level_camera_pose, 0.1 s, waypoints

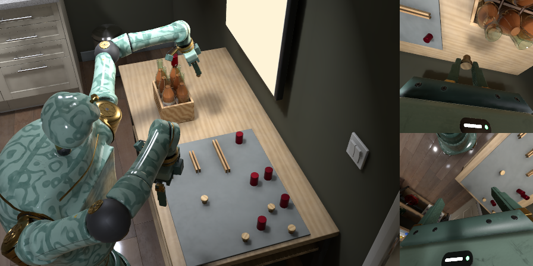R -103 980 794, 0 100 0, 23 0 97, 110. L -24 1063 1489, 33 94 9, -28 1 96, 26. Base. Camera 2161, -1 69 72, 100 1 0
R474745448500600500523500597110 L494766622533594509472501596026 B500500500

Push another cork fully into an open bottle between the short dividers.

L481759634533594510472500596000 B500500499
